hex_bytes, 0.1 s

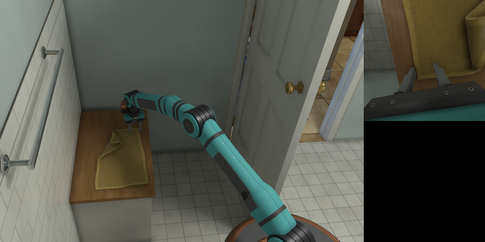R -207 1326 1525, 1 100 0, -94 1 -35, 46. Camera 1784, 3 63 77, 100 -5 0

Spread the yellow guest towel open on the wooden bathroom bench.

7FE7FE7B480080080095A
